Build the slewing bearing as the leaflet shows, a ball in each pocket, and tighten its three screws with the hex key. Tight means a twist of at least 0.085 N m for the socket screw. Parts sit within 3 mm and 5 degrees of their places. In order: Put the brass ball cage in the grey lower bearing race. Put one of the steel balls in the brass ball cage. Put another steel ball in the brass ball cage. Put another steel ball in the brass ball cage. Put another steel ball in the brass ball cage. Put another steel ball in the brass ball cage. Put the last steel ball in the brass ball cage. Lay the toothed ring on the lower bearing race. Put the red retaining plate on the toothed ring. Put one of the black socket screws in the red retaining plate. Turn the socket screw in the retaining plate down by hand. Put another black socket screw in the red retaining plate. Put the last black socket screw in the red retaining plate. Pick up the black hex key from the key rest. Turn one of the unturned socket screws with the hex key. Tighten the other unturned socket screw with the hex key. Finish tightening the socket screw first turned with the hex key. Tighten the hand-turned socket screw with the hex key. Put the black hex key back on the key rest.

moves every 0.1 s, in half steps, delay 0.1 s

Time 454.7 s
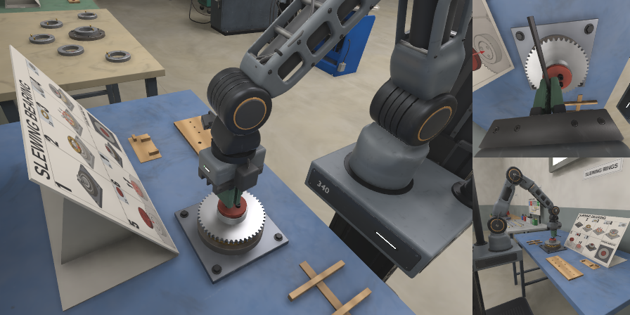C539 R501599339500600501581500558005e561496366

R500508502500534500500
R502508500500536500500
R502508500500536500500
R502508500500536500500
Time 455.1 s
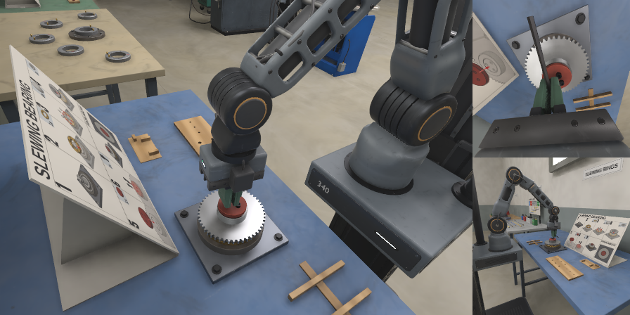C539 R501599339499600500593501536005e561496366

R502508500500536500500
R500508500500536500500
R500508500500536498500
R500508500500536498500
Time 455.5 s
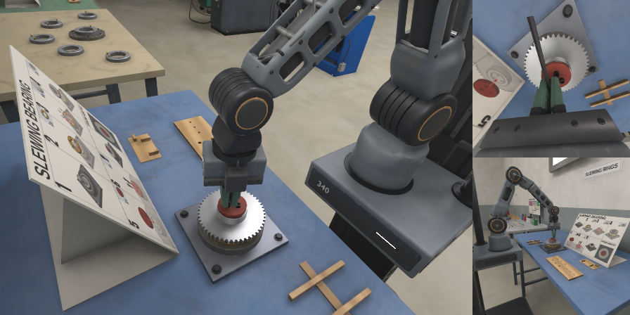C539 R501599339499600501599501511005e561495366

R500508500500536500500
R500508502500536500500
R500508502500534500500
R500508502500534500500
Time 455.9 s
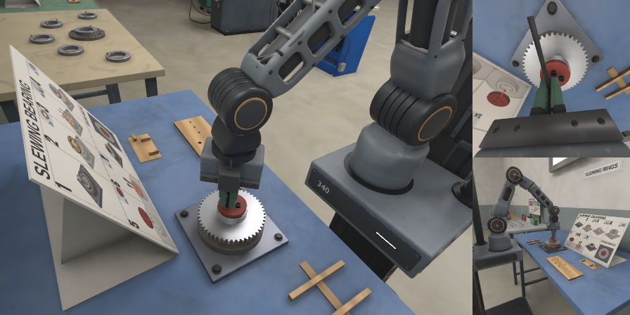C539 R501599339499600501599501486005e561496366

R502508500500536500500
R502502500500528500500
R502498498502510500500
R502498500500496498500
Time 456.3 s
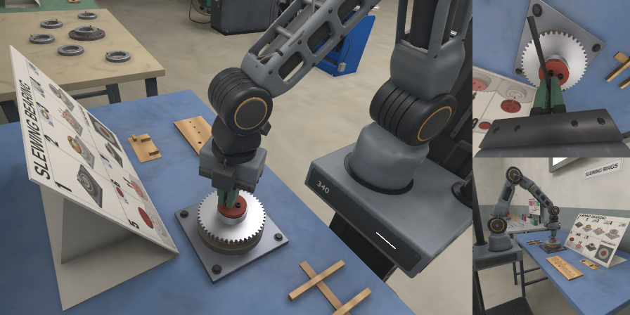C539 R501599339499600501593501464005e561495366

R502498500500490498500
R502498500500492500500
R500496500
R500492500
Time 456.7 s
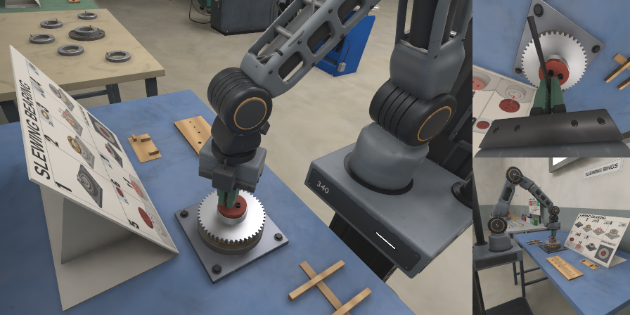C539 R501598339499600501595501468005e562495366

R500492500
R498494500
hold
hold
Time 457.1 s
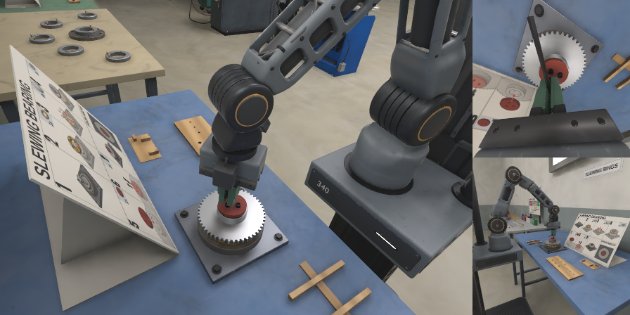C539 R501597339499600501595501468005e562495366

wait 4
R500500500500500498500
R500500500500480498500
R500500500500446498500
R500500500500422500500
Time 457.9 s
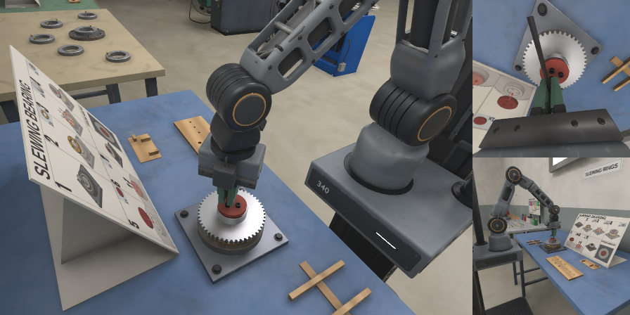C539 R501597339500600501597500478005e562495366

R500500500500414500500
R500500500500412500500
R500500500500412500500
R500500500500412500500
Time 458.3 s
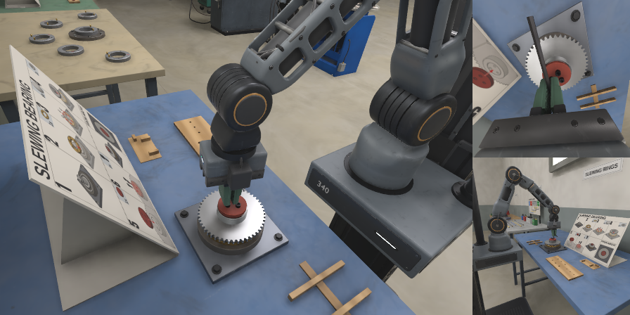C539 R501597339499600501592500539005e562495366

R500500500500412500500
R500498500500412500500
R500498502500412500500
R500500502500412500500
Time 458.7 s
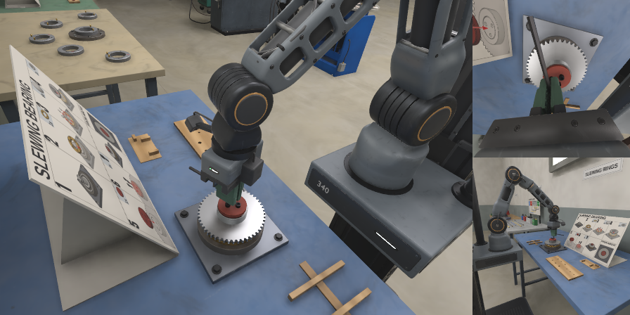C539 R501597339499600500551500586005e562495366

R498500500500412500500
R498500498502412500500
R500500498502412500500
R500500500500410500500
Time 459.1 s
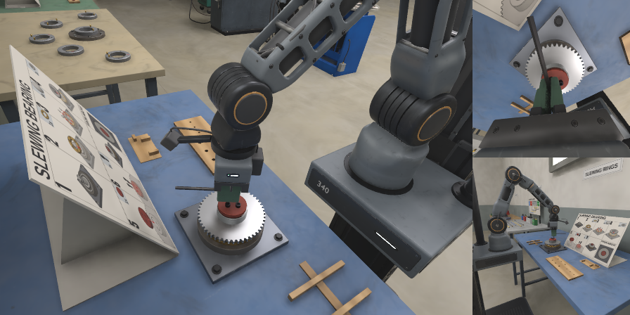C539 R500597339499600500489500599005e562495366

R500500500500412500500
R500500500500412500500
R500500500500412500500
R500500500500412500500
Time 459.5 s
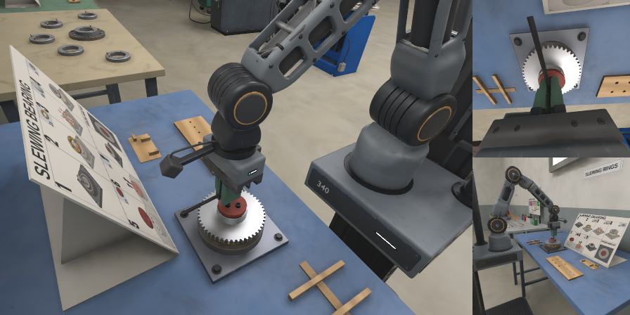C539 R501597339499600500432500573005e562495366

R500500500500412500500
R500500500500430500500
R500500502500464500500
hold
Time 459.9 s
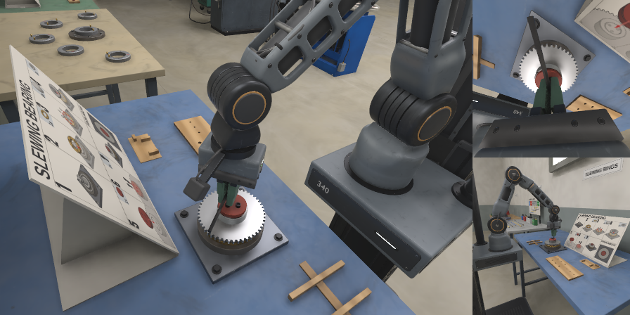C539 R501597339500600499404500527005e562495366

hold
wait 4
R500498498
hold
hold
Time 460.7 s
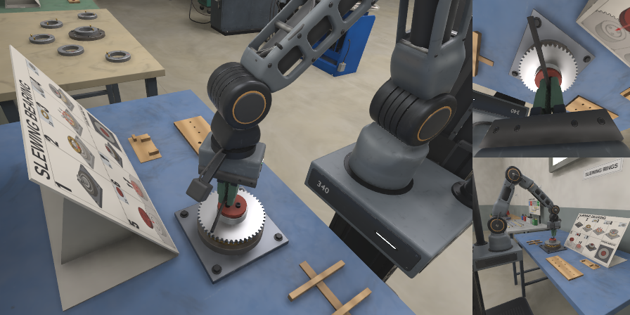C539 R501597339500600499403500526005e562495366

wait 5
R502502500
R502504500
R500504500
R500504502
R500504502
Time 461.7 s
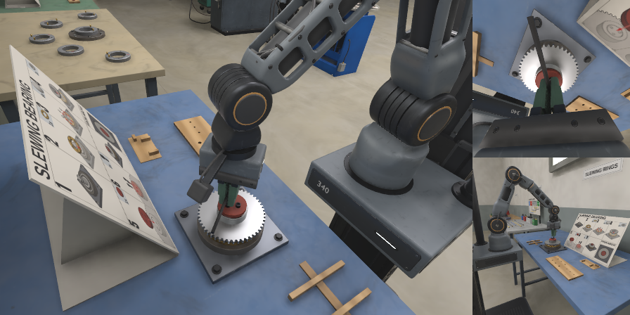C539 R501597339500600499403500526005e562495366

R500506500
hold
R500506500
hold
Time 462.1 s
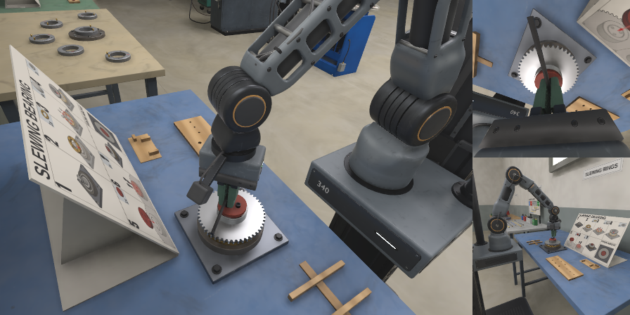C539 R501598339499600499403500526005e561495366

R500502500
R500504500
hold
R500506500
hold
R500508500
hold
R500508500500512500500
R500508500500532500500
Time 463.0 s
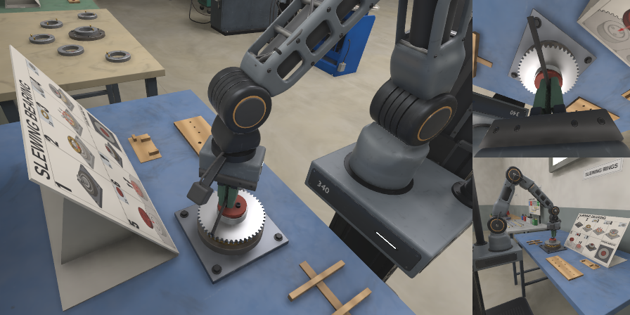C539 R501599339499600499403500526005e561495366

R500508500500548500500
R500508500500554500500
R500506500500556500500
R500508500500558498500
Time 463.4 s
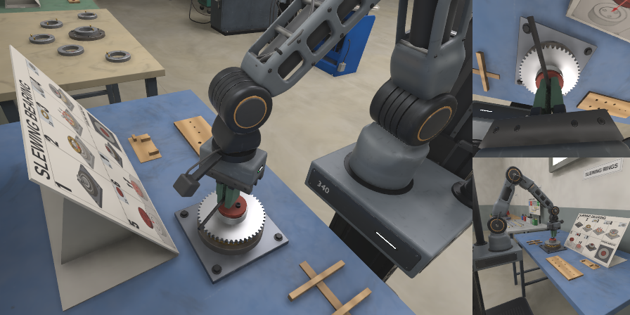C539 R501599339499600499415499553005e561495366

R500508500500558498500
R500508500500556500500
R500508500500556500500
R500506500500556500500
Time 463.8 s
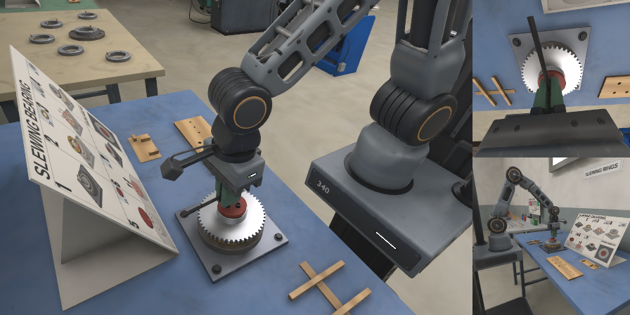C539 R501599339499600500443500582005e561495366

R502508500500556500500
R500508500500556500500
R502508500500556500500
R502508500500556500500
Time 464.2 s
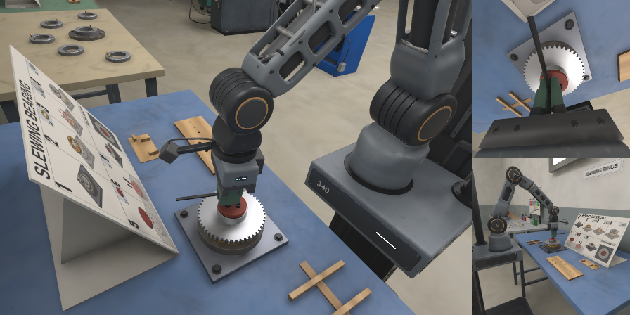C539 R501599339498600500479500598005e562495366

R500508500500556500500
R500508500500556498500
R500508500500556498500
R500508500500556500500
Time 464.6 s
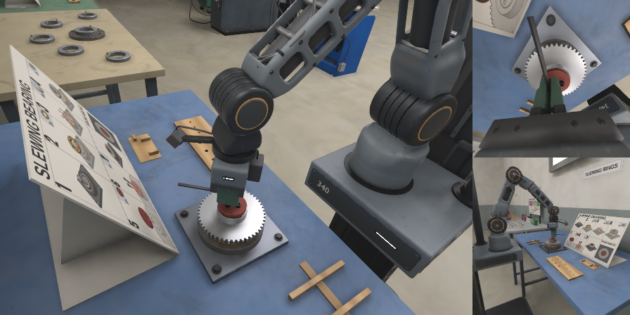C539 R501599339498600500519500598005e561495366

R500508500500556500500
R500508500500556500500
R500508500500556500500
R500508500500556500500
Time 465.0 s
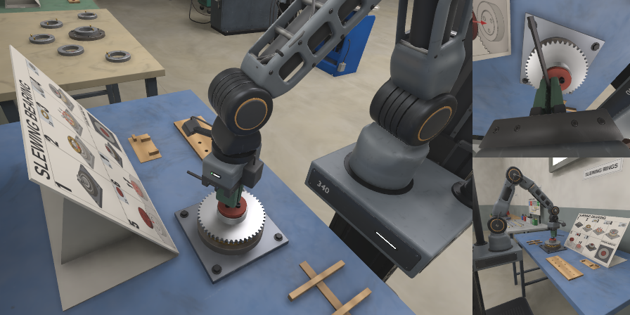C539 R501599339499600501556500583005e561496366

R500508500500556500500
R502508500500556500500
R502508500500556500500
R502508500500556500500
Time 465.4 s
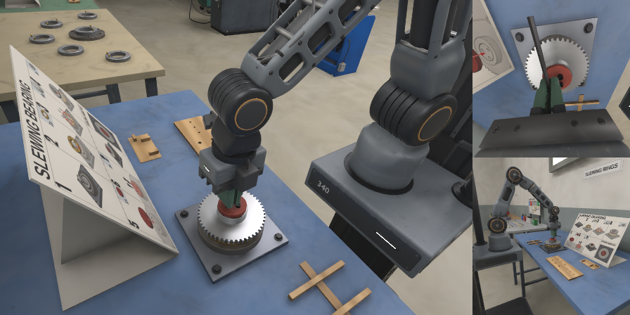C539 R501599339499600501584500555005e561496366

R502508500500556500500
R500508500500556498500
R500508500500556498500
R500508500500558500500
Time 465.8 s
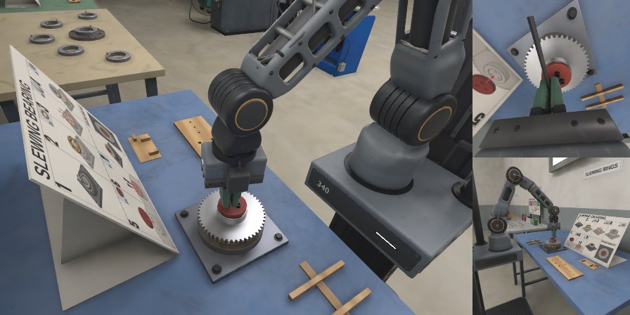C539 R501599339499600501598501518005e561496366

R502508500500558500500
R500508500500556500500
R502504500500542500500
R502498502500518500500
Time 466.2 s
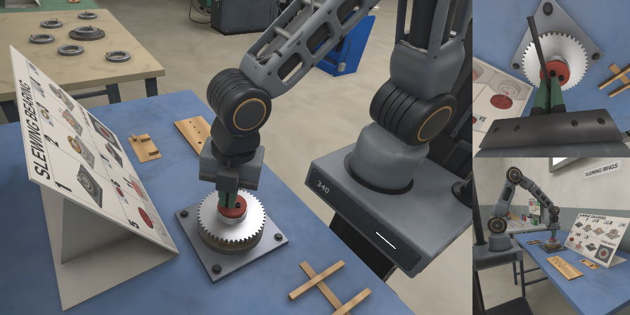C539 R501599339500600501597500478005e561496365

R502498502500500500500
R502498500500492500500
R500496500500492500500
hold
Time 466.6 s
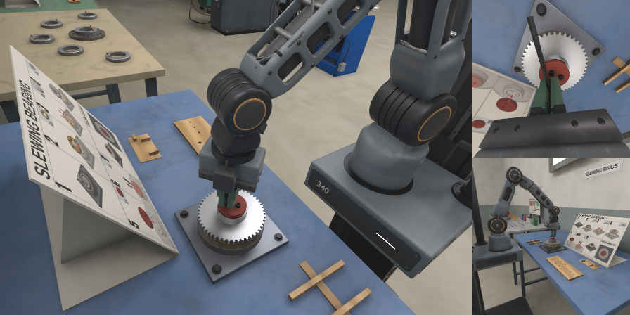C539 R501599339499600501596501473005e561496366

R500496500
hold
R500496500
hold
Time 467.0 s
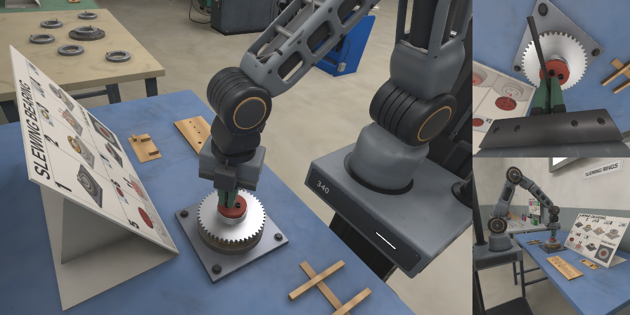C539 R501598339500600501597501474005e561496366

R500496500
hold
R500498500
hold
R500498500
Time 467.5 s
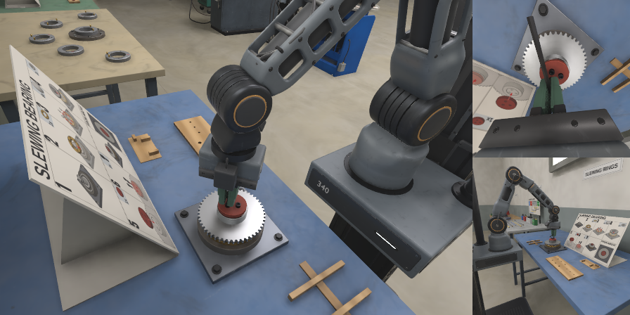C539 R501597339500600501597501474005e562495366

R500498500
hold
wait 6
R500500500500480500500
R500500500500446500500
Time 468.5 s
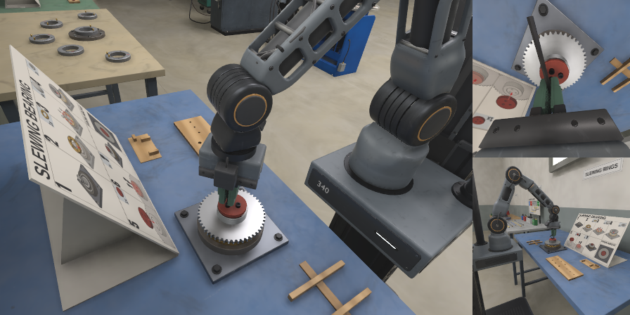C539 R501597339500600501597501474005e562495366

R500500500500422500500
R500500500500414500500
R498500500500412500500
R498500500500412500500
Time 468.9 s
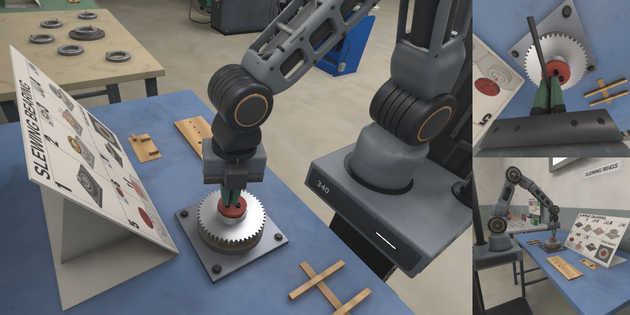C539 R501597339499600501597501523005e562495366

R500500500500412500500
R500500500502412500500
R500498500502412500500
R500500500500412500500
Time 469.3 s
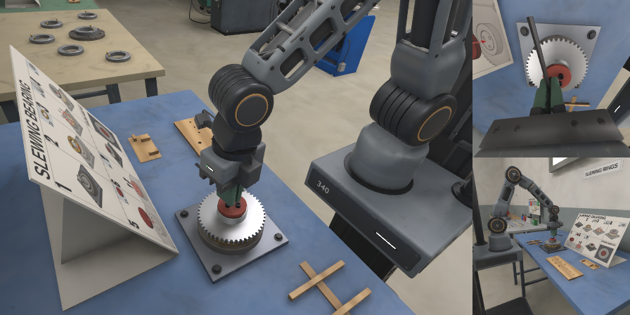C539 R501597339499600501565500576005e562495366

R500500500500412498500
R500500500500410500500
R500500500500410500500
R500498500500412500500
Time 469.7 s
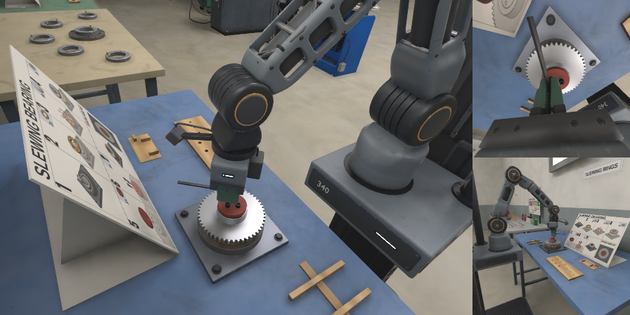C539 R501597339499600500506500600005e562495366

R500498500500412500500
R498500500500412500500
R500500500502412500500
R500500500502412500500
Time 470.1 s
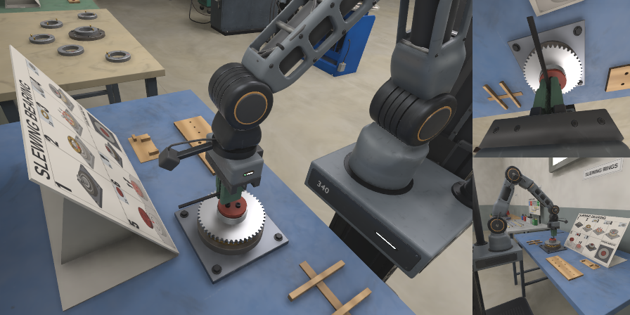C539 R501597339499600499445500583005e562495366

R500500500500412500500
R500500500500412500500
R500500500500432500500
R502498500500464500500
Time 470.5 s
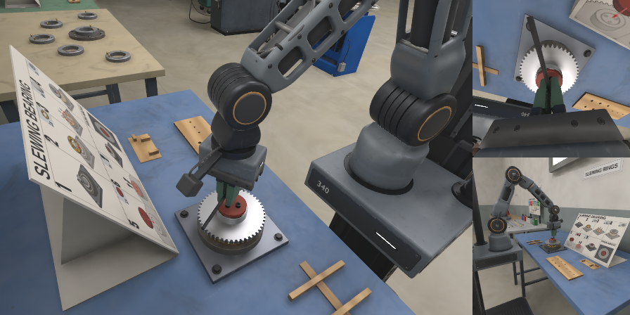C539 R501597339499600499406500534005e562495366

hold
R500500500
hold
hold
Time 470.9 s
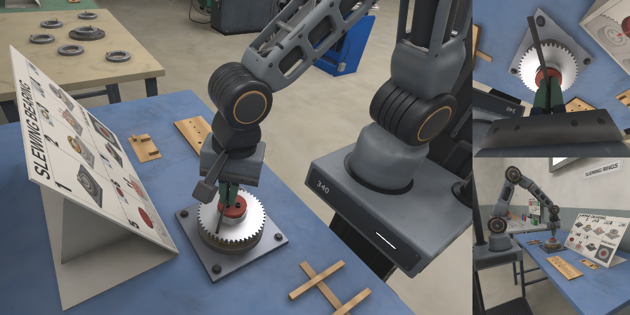C539 R501597339500600499402500519005e562495366

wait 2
R500502500
R500504500
R500504500
R500504502
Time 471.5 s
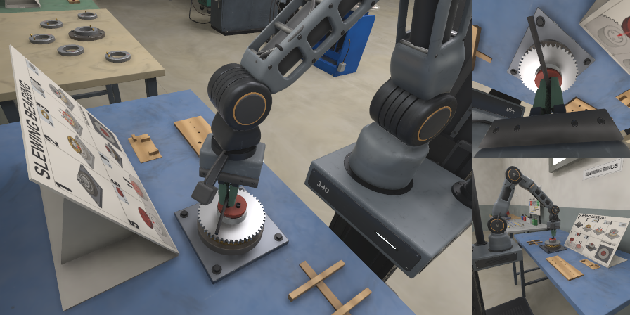C539 R501598339500600499402500519005e562495366

R500506502
R500506500
R500506500
hold
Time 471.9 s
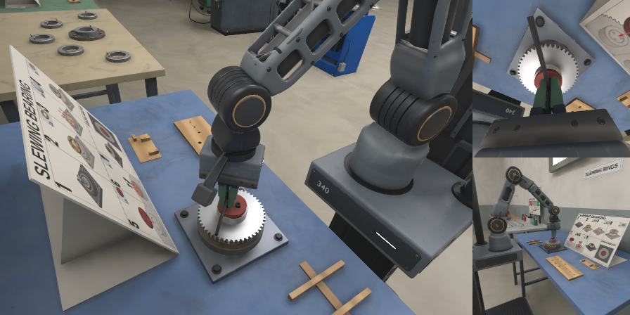C539 R501599339500600499402500519005e561495366

R500502500
R500504500
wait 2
R500506500
hold
R500508500
R500508500500504500500
R500508500500522500500
R500508500500542500500
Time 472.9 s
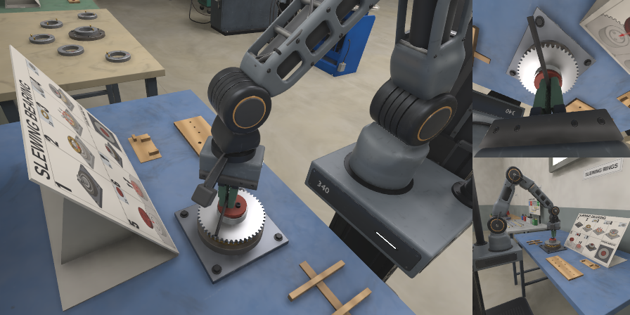C539 R501599339499600499402500520005e561496366

R500508500500554500500
R500508500500554500500
R500500500500500500500
hold
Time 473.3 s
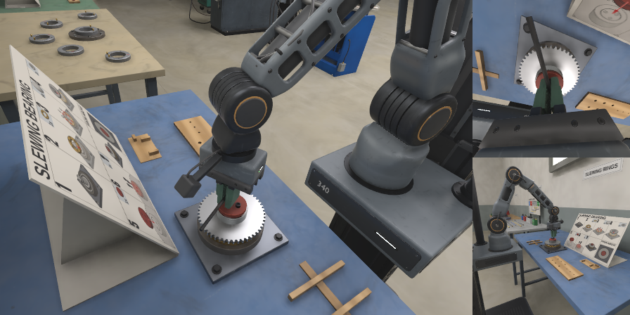C539 R501599339499600499413499550005e561495366

hold
hold
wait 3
R498500500500502500500
hold
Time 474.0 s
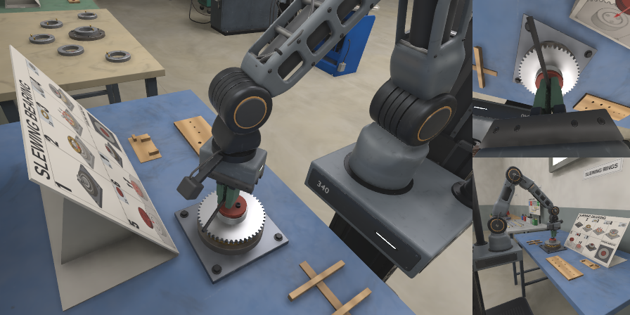C539 R501599339499600499409499542005e562495366

R500500500500502500500
R498500500500502500500
R498500500500502500500
R498500500500502500500
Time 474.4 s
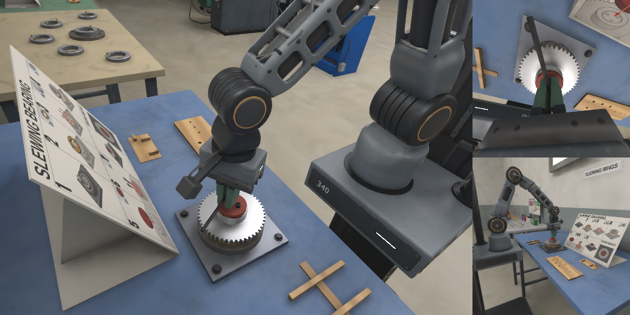C539 R501599339499600499410500543005e561495366

R500500500500504502500
hold
R500502500500502500500
hold
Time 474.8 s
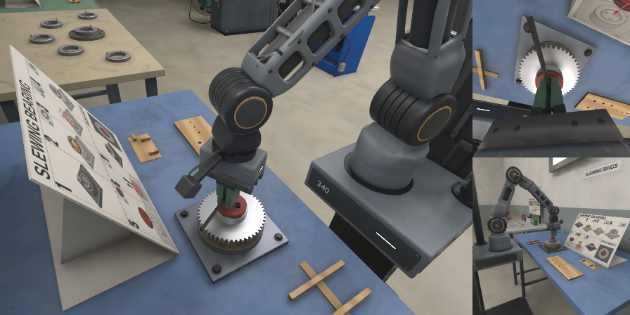C539 R501599339498600499411499545005e562495366

R500500500500502500500
hold
R498500500500502500500
R498500500500504500500
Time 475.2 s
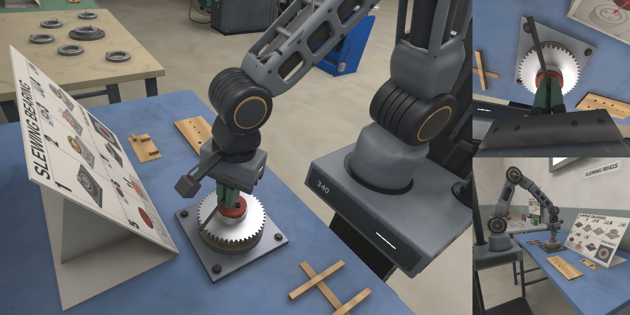C539 R501599339499600499411499546005e562495366

hold
hold
R500500500500502500500
hold
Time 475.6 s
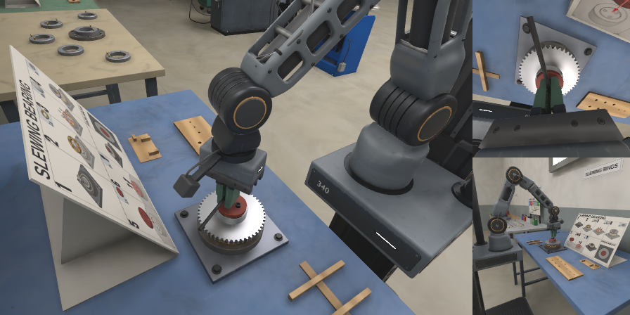C539 R501599339499600499412499548005e561495366

R500500500500502500500
R500500500500502500500
R500500500500504500500
hold
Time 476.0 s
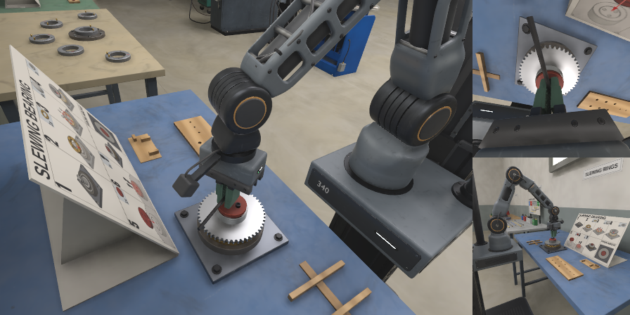C539 R501599339499600499413499549005e561495366

R498500500
R498500500500502500500
R498500500500504500500
R500500500500500500500
hold
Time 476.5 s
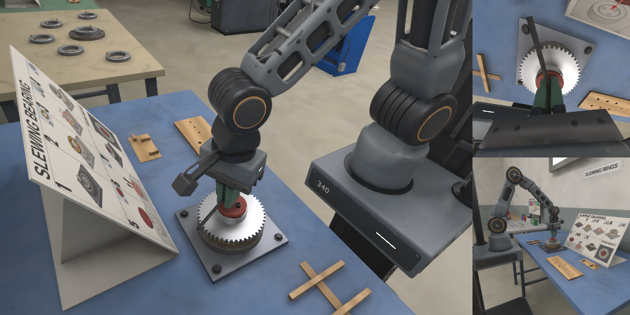C539 R501599339499600499414500551005e561495366

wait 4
R500500500500502500500
hold
R500500500500502500500
R500500500500504500500
hold
R500500500500500500500
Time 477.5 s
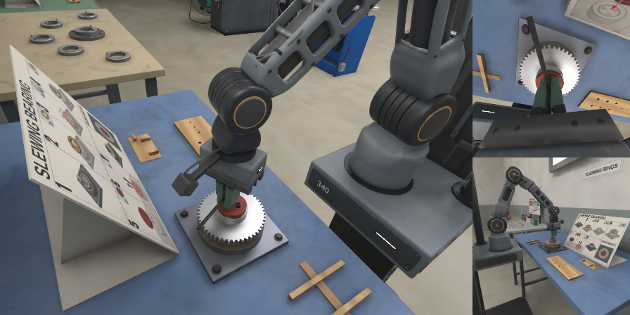C539 R501599339499600499414499551005e561495366

hold
hold
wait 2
R500500500500496500500
R500496500500492500500
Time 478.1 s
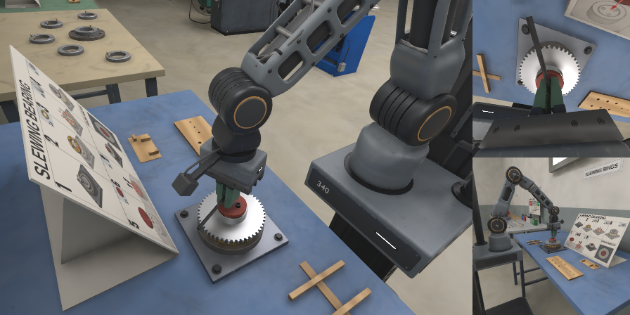C539 R501599339499600499414499551005e561495366

R500486502500498500500
R504478504500508500500
R507482513502522498500
R511494521502534498500
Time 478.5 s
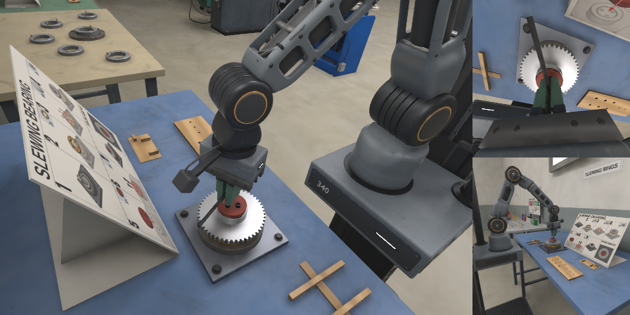C539 R501596339499600499414499550005e563495367

R509500521500538498500
R507500515500538500500
R504500504500534500500
R502500500500528500500
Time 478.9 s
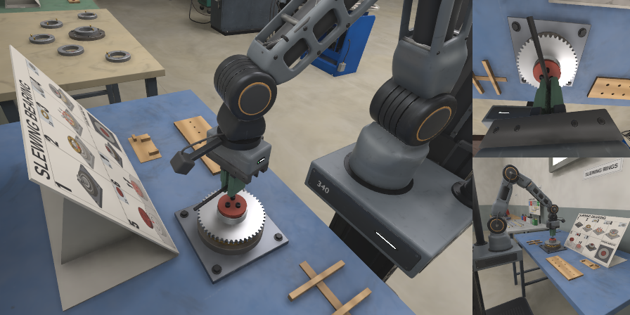C539 R503596343500600500429500571005e565494368

R500500500500522498500
R500500500500516500500
R498500500500510500500
R500500500500506500500
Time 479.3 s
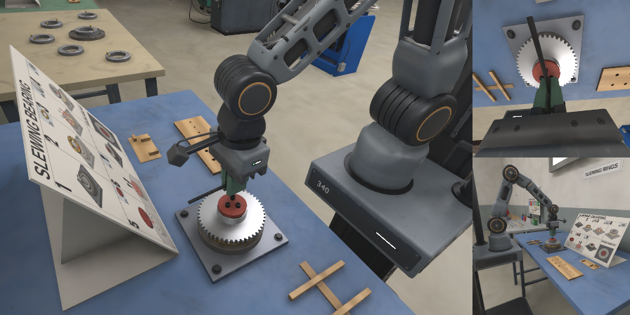C539 R503596343500600500442500582005e565494368

R500500500500504500500
hold
R500500500
hold
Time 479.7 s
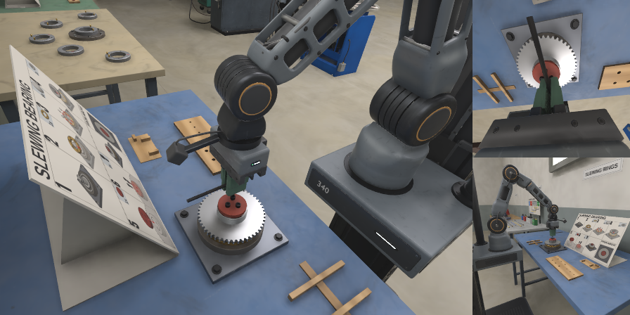C539 R503596343500600500445500583005e565494368

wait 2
R500502500
R500504500
R500504500
R500504500
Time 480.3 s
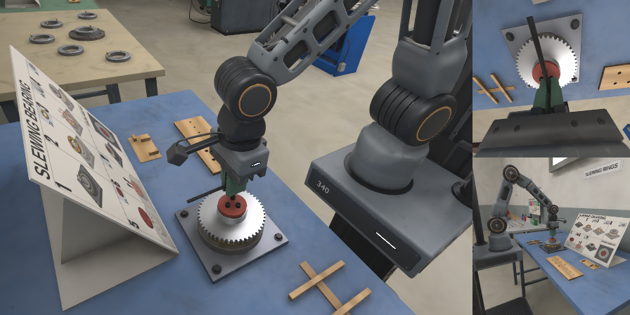C539 R503596343500600500445500583005e565494368

hold
R500502500
R500502500
R500504500
